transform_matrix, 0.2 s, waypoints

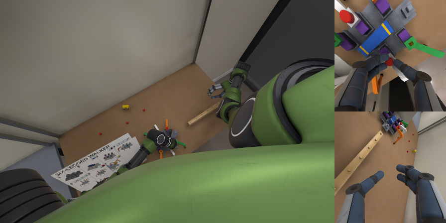R 426 -457 183, 1 81 -59, 44 53 73, 27, tips 0 -22 146, 12 21 147, -12 22 147. L 204 -70 93, 0 1 -100, -50 -86 -1, 11, tips 0 15 145, 12 -11 146, -12 -13 147. Base. Camera 87 -20 1006, 36 -12 -93, -32 -95 0
right matrix: -0.897 0.441 0.012 0.426 0.270 0.526 0.806 -0.457 0.349 0.727 -0.591 0.183; gripper: 0.027; thumb: 0.000 -0.022 0.146; index: 0.012 0.021 0.147; middle: -0.012 0.022 0.147
left matrix: 0.865 -0.502 0.004 0.204 -0.502 -0.865 0.009 -0.070 -0.001 -0.010 -1.000 0.093; gripper: 0.011; thumb: 0.000 0.015 0.145; index: 0.012 -0.011 0.146; middle: -0.012 -0.013 0.147
base: 0.000 0.000 0.000

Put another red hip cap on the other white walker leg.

right thumb: 0.000 -0.022 0.145; index: 0.012 0.022 0.147
left matrix: 0.865 -0.502 0.004 0.203 -0.502 -0.865 0.009 -0.070 -0.001 -0.009 -1.000 0.092; gripper: 0.018; thumb: 0.000 0.018 0.145; index: 0.012 -0.015 0.146; middle: -0.012 -0.016 0.147
